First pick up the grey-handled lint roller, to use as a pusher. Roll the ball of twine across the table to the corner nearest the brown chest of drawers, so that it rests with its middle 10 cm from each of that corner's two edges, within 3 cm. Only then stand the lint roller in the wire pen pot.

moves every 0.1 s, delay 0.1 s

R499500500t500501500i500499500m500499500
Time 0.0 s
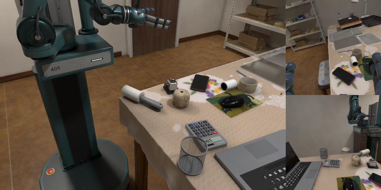C534 R515555461587516547543520412106t500437622i510562623m490562623e438497420

R497504499500501504500t500509500i500491500m500491500
R494511498501503509500t500512500i500488500m500488500
R492517497501505513500t500511499i500489499m500489499e491500501
R492520497500505516500t500508499i500490499m500490499
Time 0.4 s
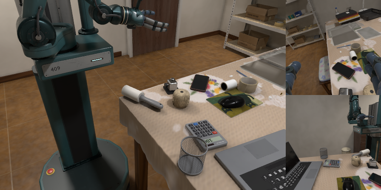C534 R514559461586524544539524411091t500446623i510552624m490552624e437497420

R491520497500505516500t500507500i500489500m500489500
R492521497500506516500t500506500i500488500m500488500
R492521497500507516500t500506500i500488500m500488500
R492521497500507516500t500507500i500488500m500488500
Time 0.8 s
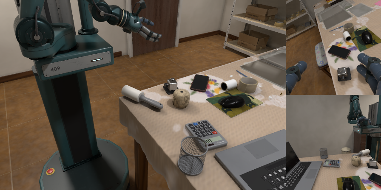C534 R510569459582545536523532408070t500454622i510540623m490540623e435497421

R491521497500507516500t500507500i500489500m500489500
R491521496500508515500t500508500i500495500m500495500
R492521496499508515500t500509500i500495500m500495500
R492520496499508515500t500509500
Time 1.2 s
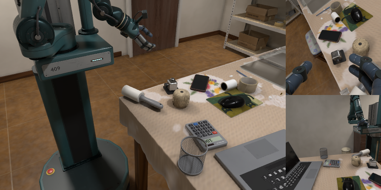C534 R507579457572564527504535406052t500463622i510529623m490529623e436497422

R492520497499509515500t500501500i500499500m500499500e511502505
R492521497499510514500t500509499i500492499m500492499e517501506
R493522496498510514500t500504500i500499500m500499500
R492522496498510514500t500509499i500494499m500494499
